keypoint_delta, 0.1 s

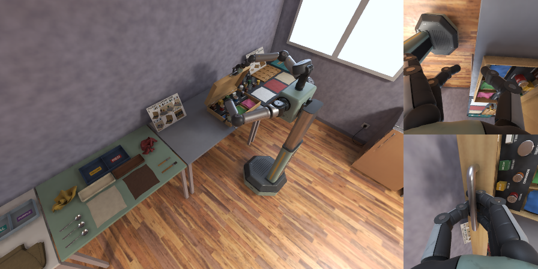R 346 1143 1881, -43 77 47, 52 64 -57, 0, tips 0 -3 143, 23 1 146, 0 8 149, -23 1 145. L 282 1385 1348, 18 97 16, -67 0 74, 39, tips 0 29 145, 23 -99 132, 0 -27 147, -23 -103 129. Base. Camera 1618, -1 76 65, 100 1 0

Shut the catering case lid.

R503496496499500500499500500t500515491i500491495m500483492r500493497 L501500499499499500499499500t500500500i500496496m500500500r500500500 B500500500
